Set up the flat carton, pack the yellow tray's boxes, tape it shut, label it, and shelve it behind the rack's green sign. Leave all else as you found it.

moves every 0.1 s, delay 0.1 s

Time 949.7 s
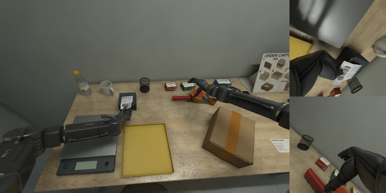C548 R576626378473588539475454585081t513489603i517588605m503590605r490590602l476588586e617566278 L472647356519500598500400500000t514467604i518458606m505458606r490459602l477458593e405593282 E500549

Lt499499500m500496503r500494500l500494500
Lt499497499i500499500m500501500r500494500l500494500
Lt499496498i500497501m500503498r500494499l501494500
Lt500495497i500494501m500504497r500493500l501494500
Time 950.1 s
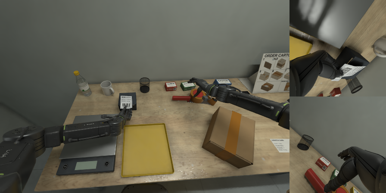C548 R576626378473588539475454585081t513489603i517588605m503590605r490590602l476588586e617566278 L472647356519500598500400500000t513467605i518458605m505454609r490451602l476451593e405593282 E500549

hold
hold
hold
hold
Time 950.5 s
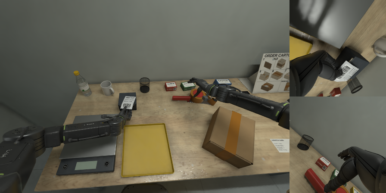C548 R576626378473588539475454585081t513489603i517588605m503590605r490590602l476588586e617566278 L472647356519500598500400500000t513466603i518455606m505456607r490446602l477447593e405593282 E500549

hold
hold
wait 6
L500498498
L500496498
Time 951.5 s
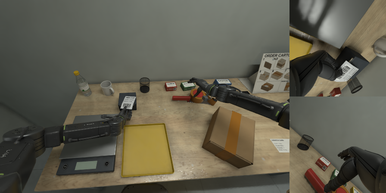C548 R576626378473588539475454585081t513489603i517588605m503590605r490590602l476588586e617566278 L472647355519500598500400500000t513466603i518455606m505456607r490446602l477446593e405593282 E500549

L499494497
L499492496
L499490495
L499489494
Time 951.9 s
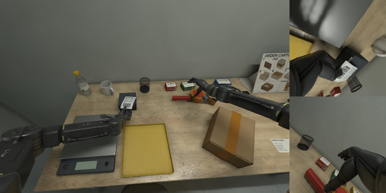C548 R576626378473588539475454585081t513489603i517588605m503590605r490590602l476588586e617566278 L472644355519500598500400500000t513465603i518455606m505456607r490446602l477446593e405592282 E500549

L499488494500501500500
L500486494500502500500
L501484493500503500500
L503482491500504500500
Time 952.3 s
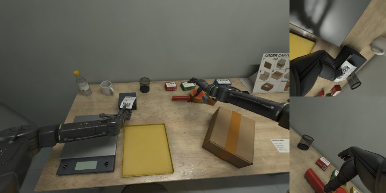C548 R576626378473588539475454585081t513489603i517588605m503590605r490590602l476588586e617566278 L472640353521500598500400500000t513465603i518454606m505456607r490446602l477446593e402590282 E500549

L505481489500505500500
L507480487500505500500
L509478485501505500500
L510476483501505500500
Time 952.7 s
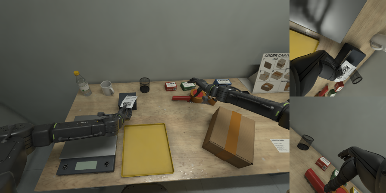C548 R576626378473588539475454585081t513489603i517588605m503590605r490590602l476588586e617566278 L474634349526500597500400500000t513465603i518454606m505456607r490446602l477446593e400587281 E500549

L512475481501505500500
L512474481500505500500
L511476483
L508480487500503500500
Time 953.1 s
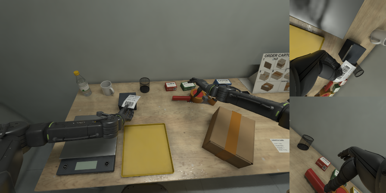C548 R576626378473588539475454585081t513489603i517588605m503590605r490590602l476588586e617566278 L479626343531500595500400500000t513465603i518454607m505456607r490446602l477446593e398585282 E500549

L505487491
hold
hold
hold
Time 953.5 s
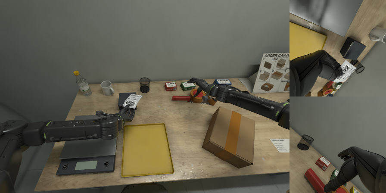C548 R576626378473588539475454585081t513489603i517588605m503590605r490590602l476588586e617566278 L480623341533500594500400500000t513465603i518454607m505456607r490446602l477446593e398584282 E500549

hold
hold
hold
hold
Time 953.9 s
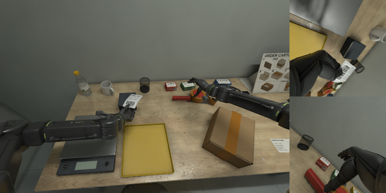C548 R576626378473588539475454585081t513489603i517588605m503590605r490590602l476588586e617566278 L480623341533500594500400500000t513465603i518454607m505456607r490446602l477446593e398584282 E500549

hold
hold
hold
hold
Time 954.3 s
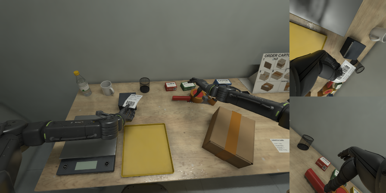C548 R576626378473588539475454585081t513489603i517588605m503590605r490590602l476588586e617566278 L480623341533500594500400500000t513465603i518453607m505456607r490446602l477446593e398584282 E500549

hold
hold
hold
hold
R501498501500500499500
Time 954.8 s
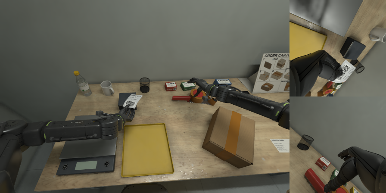C548 R576626378473588539475454585081t513489603i517588605m503590605r490590602l476588586e617566278 L480623341533500594500400500000t513465603i518453607m505456607r490446602l477446593e398584282 E500549

R505497504501502497500
R510496510503504494500
R516495515504506491500
R523494519503508487500e494502508
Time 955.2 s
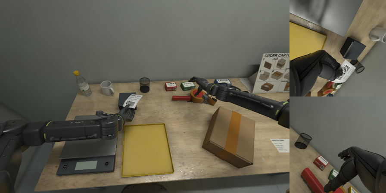C548 R579625381479588542475454585081t513489603i517588605m503590605r490590602l476588586e616566279 L480623341533500594500400500000t513465603i518453607m505456607r490446602l477446593e398584282 E500549

R529493521502509484500
R532495519499510481500e492502510
R533498516495508479500e490503511
R531502511490506478500e489504512
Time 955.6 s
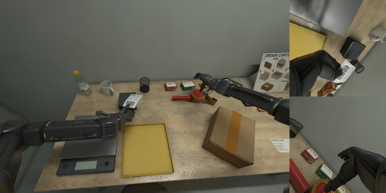C548 R590623388501590543476459588081t513489603i517588605m503590605r490590602l476588586e614566281 L480623341533500594500400500000t513465603i518453607m505456607r490446602l477446593e398584282 E500549

R527505505486502479500e488504513
R519507499482496482500e488503513
R509508494480490486500e487503513
R498507490479484490500
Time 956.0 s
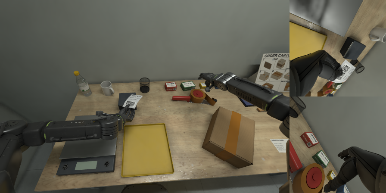C548 R598626389520594526468481593081t513489603i517588605m503590605r490590602l476588586e610567285 L480623341533500594500400500000t513465603i518453607m505456607r490446602l477446593e398584282 E500549

R488504488481478495500
R481500488484474499500
R475496489489471503500
R473492490493471506500
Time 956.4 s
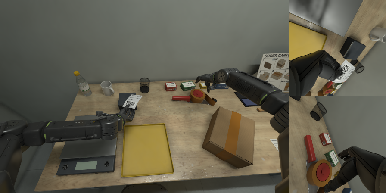C548 R594628385519597513444500583081t513489603i517588605m503590605r490590602l476588586e607568289 L480623341533500594500400500000t513465603i518453607m505456607r490446602l477446593e398584282 E500549

R473490492497473508500
R476489494500476508500e491502508
R480490496501481507500
R486491497502487505500
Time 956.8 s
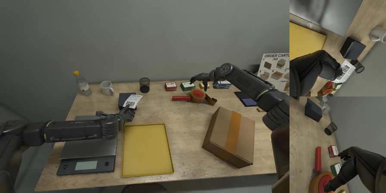C548 R585625383507599514423496563081t513489603i517588605m503590605r490590602l476588586e604568291 L480623341533500594500400500000t513465603i518453607m505456607r490446602l477446593e398584282 E500549

hold
R496497498501497501500
hold
hold
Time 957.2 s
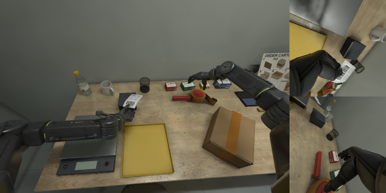C548 R583623383503599516419493558081t513489603i517588605m503590605r490590602l476588586e604568291 L480623341533500594500400500000t513465603i518453607m505456607r490446602l477446593e398584282 E500549

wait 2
B500496500
B499488499
R501499498 B498478499
B496469499
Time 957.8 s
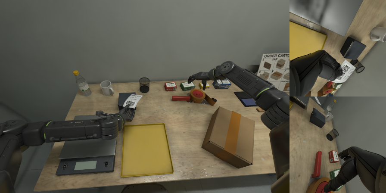C548 R584623383504599516419494558081t513489603i517588605m503590605r490590602l476588586e608568291 L481623341533500594499400500000t513465603i518453607m505456607r490446602l477446593e402584282 E500549

R505500498500500501500 B496461498
B495454497
B494448497
R500499499 B494442498
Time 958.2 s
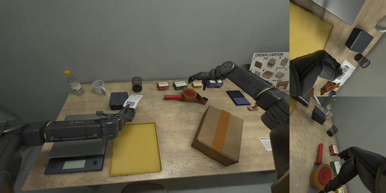C548 R583623383503599516419493558081t513489603i517588605m503590605r490590602l476588586e607568291 L480623341533500594500400500000t513465603i518453607m505456607r490446602l477446593e402584282 E500549

B494439498
B493436497
B493435497
B493436497
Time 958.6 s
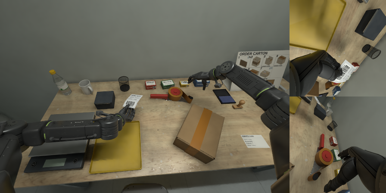C548 R583623383503599516419493558081t513489603i517588605m503590605r490590602l476588586e608568291 L480623341533500594500400500000t513465603i518453607m505456607r490446602l477446593e402584281 E500549

B494439497
B494442497
B494446497
B495452498
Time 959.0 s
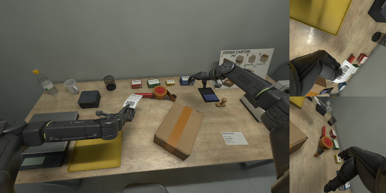C548 R583623383503599516419493558081t513489603i517588605m503590605r490590602l476588586e606568291 L480623341533500594500400500000t513465603i518453607m505456607r490446602l477446593e400584282 E500549

B496460498
B497468499
B497476499
B498486499
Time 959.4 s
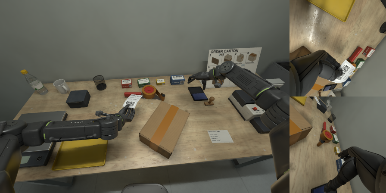C548 R582623383503599516419493558081t513489603i517588605m503590605r490590602l476588586e604568291 L479622341533500594500400500000t513465603i518453607m505456607r490446602l477446593e398584282 E500549

hold
hold
hold
hold
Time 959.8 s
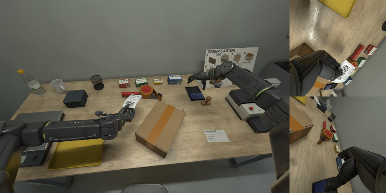C548 R583623383503599516419493558081t513489603i517588605m503590605r490590602l476588586e604568291 L480623341533500594500400500000t513465603i518453607m505456607r490446602l477446593e398584282 E500549

hold
hold
hold
hold
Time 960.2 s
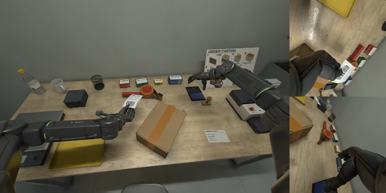C548 R583623383503599516419493558081t513489603i517588605m503590605r490590602l476588586e604568291 L480623341533500594500400500000t513465603i518453607m505456607r490446602l477446593e398584282 E500549

hold
hold
hold
hold
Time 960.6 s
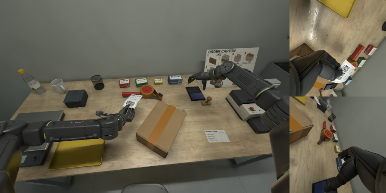C548 R583623383503599516419493558081t513489603i517588605m503590605r490590602l476588586e604568291 L480623341533500594500400500000t513465603i518453607m505456607r490446602l477446593e398584282 E500549

hold
hold
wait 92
R495498494499500499500 L503498497500501501500
R490497488498500499500 L506496496499502502500
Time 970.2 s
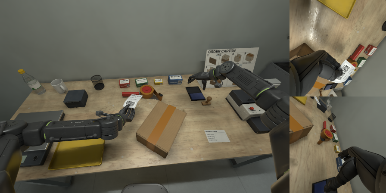C548 R583623383503599516419493558081t513489603i517588605m503590605r490590602l476588586e604568291 L480623341533500594500400500000t513465603i518453607m505456607r490446602l477446593e398584282 E500549

R483495481497501498500 L511495494498503504500
R478494476496501497500 L514494492497504505500
R475493473495501496500 L516495491497504505500
R473493473494500496500 L517494490497504505500
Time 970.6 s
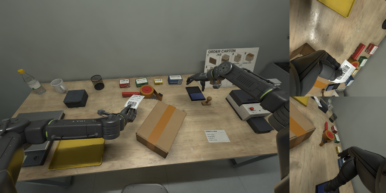C548 R578622377506599512419498559081t513489603i517588605m503590605r490590602l476588586e609566287 L484621339536504593504400502000t513465603i518453607m505456607r490446602l477446593e401584285 E500549

R472494473494500497500 L516495491497504506500
R473494473494500497500 L516496491496505506500
R474494472494501497500 L517496491497505506500
R475494471494501497500 L518497491497505506500
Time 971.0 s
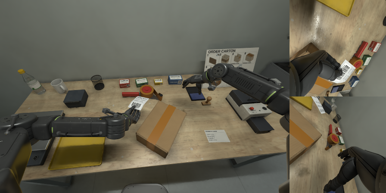C548 R569620368510599506420505560081t513489603i517588605m503590605r490590602l476588586e612563285 L489620337540510591511401506000t513465603i518453607m505456607r490446602l477446593e405583289 E500549

R475495470494501496500e503490499 L518497491497505506500
R474495471494500496500 L517497491497505506500
R474497472494500496500 L516498492497504505500
R475499472494501497500 L516500493497504505500
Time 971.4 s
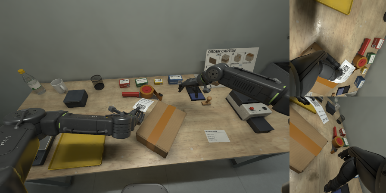C548 R561618359515599500421512560081t513489603i517588605m503590605r490590602l476588586e613560284 L496619334544516588518402508000t513465603i518453607m505456607r490446602l477446593e411583294 E500549

R475500472494501497500 L516502493497504504500e518493513
R475500471494501497500 L517503492497504505500e519487516
R475500471494501497500 L516505491497504505500e520483518
R475501471494500496500 L516506491497504505500e522483518
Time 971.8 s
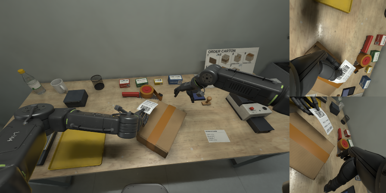C548 R553619350518598493422519560081t513489603i517588605m503590605r490590602l476588586e612559285 L501621332547521586524404511000t513465603i518453607m505456607r490446602l477446593e417580298 E500549

R475501472494500496500 L516507491497504505500e523482518
R475500473494500496500 L516507492497503504500e524482517
R475500473494501497500 L516507492497504505500e525481516
R475500473494501497500 L515506492497504505500e524481514
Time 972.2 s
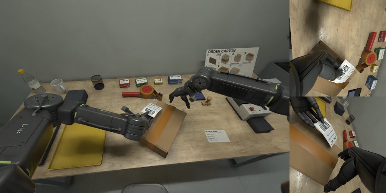C548 R546619341523596486423526559081t513489603i517588605m503590605r490590602l476588586e610558287 L507623329549526583530405513000t513465603i518453607m505456607r490446602l477446593e425574304 E500549

R478501476495501497500 L512506493497503504500e521483511
R482501480 L509505494498502503500
R488501487498500498500 L505503496
Le506495503
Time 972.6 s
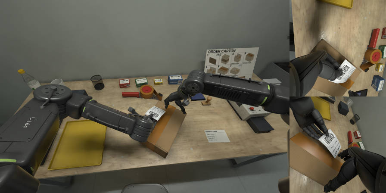C548 R539619333525595482425531558081t513489603i517588605m503590605r490590602l476588586e608559290 L511625327551531580534407514000t513465603i518453607m505456607r490446602l477446593e430570307 E500549

hold
R499499499
hold
hold
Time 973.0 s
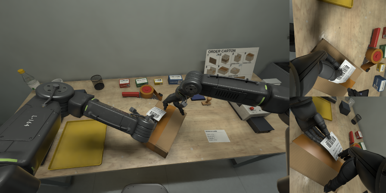C548 R538619332526595481425533557081t513489603i517588605m503590605r490590602l476588586e608558290 L512625327551531580535407514000t513465603i518453607m505456607r490446602l477446593e431569307 E500549

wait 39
R497501499 L499501499
R495502500 L499502499e502495502
R492504501 L499504498e504492503
R491506502 L500505499
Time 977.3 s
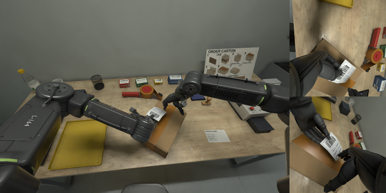C548 R537620333526595481425533557081t513489603i517588605m503590605r490590602l476588586e607559291 L512626327551531580535407514000t513465603i518453607m505456607r490446602l477446593e432568308 E500549

R490508503 L500506499e506492503
R491509503 L500507499
R491509502 L499506499e506491503
R492509502 L499506499
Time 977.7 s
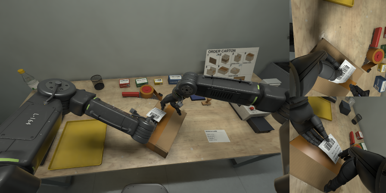C548 R534623334526594480425533557081t513489603i517588605m503590605r490590602l476588586e604560293 L512628327551531580535407514000t513465603i518453607m505456607r490446602l477446593e434566308 E500549

R493509501 L499506499
R494510501 L499506499
R495511501 L499506499
R496512501 L499506499
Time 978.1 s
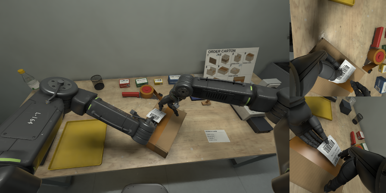C548 R532626335526594481425533557081t513489603i517588605m503590605r490590602l476588586e602562294 L512630327551531580535407514000t513465603i518453607m505456607r490446602l477446593e435566309 E500549

R496512501 L500505499
R497512500 L500503499
R497511500
R498510500 L500500499
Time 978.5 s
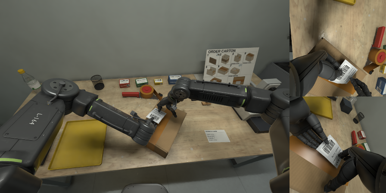C548 R531630335526594480425533557081t513489603i517588605m503590605r490590602l476588586e601565295 L512632327551531580535407514000t513465603i518453607m505456607r490446602l477446593e435567309 E500549

R499509499
R500509498
R499508498
R499507498
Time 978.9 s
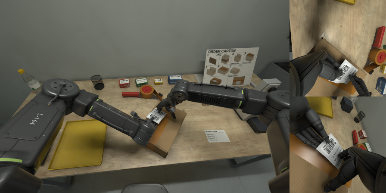C548 R531634335526594481425533557081t513489603i517588605m503590605r490590602l476588586e600566295 L512632327551531580535407514000t513465603i518453607m505456607r490446602l477446593e435567309 E500549

R499505499
R499504500
Lt499501502m500503499r499493500l501494499
R500502500 Li500501500m500504498
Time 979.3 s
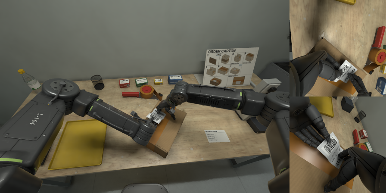C548 R531635336526595481425532557081t513489603i517588605m503589605r490590602l476588586e600567295 L512632327551531580535407514000t513465603i518452607m505455607r490445602l477446593e435567309 E500549

R500502499 Lt499501502m500506497l500494499
Lt499499501i500502500m500507497l499494499
Lt500497500
Lt500494498m499507497l499497500
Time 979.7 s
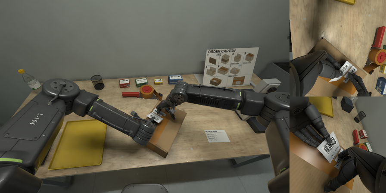C548 R531635336526595481425532558081t513489603i517588605m504588605r490590602l476588586e600567295 L512632327551531580535407514000t512468606i518454607m505458606r489439602l477439592e435567309 E500549

Rm499502501
Rm499503501
Lt499499498m500498500
Lt498502498m501497500
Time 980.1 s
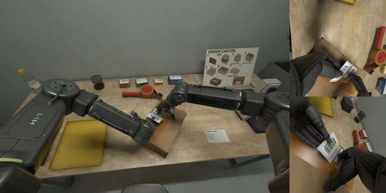C548 R531635336526595481425532558081t513489603i517588605m504588606r490590602l476588586e600567295 L512632327551531580535407514000t512467605i518454606m504458606r489439602l477437592e435567309 E500549

Rm499504500 Lt498504498i500501500
Lt499501497m502498499
Rm499504499 Lt500497499
Lt501496500i500502499m500501500
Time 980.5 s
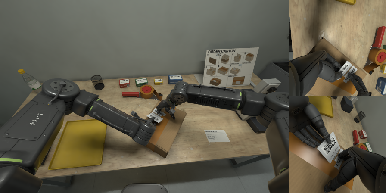C548 R531635336526595482425531558081t513489603i517588605m504588606r490590602l476588586e600567295 L512632327551531580535407514002t510469603i518454607m506455606r489439602l477437592e435567309 E500549

Rm499505499 Lt501495501
Lt502493501i500503499m499502501
Lt502494501m499502500
Lt502492500m499503500
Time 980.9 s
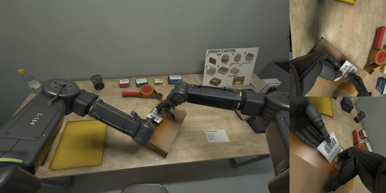C548 R531635336526595481425532558081t513489603i517588605m504589605r490590602l476588586e600567295 L512632327551531580535407514000t511466604i518453607m505456607r489439602l477437592e435567309 E500549

Lt502492499m498505499
Rm499505499 Lt502492497m499506498
Lt499505500m499507496
Rm499506499
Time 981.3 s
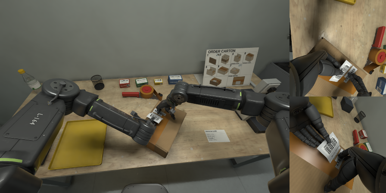C548 R531635336526595481425532558081t513489603i517588605m504589605r490590602l476588586e600567295 L512632327551531580535407514000t512465605i518453607m504456607r489439602l477437592e435567309 E500549

hold
Rm498506500 Lt501495497m502498500
Lt500495497m501496500
Lt500495497i500502499m502495501
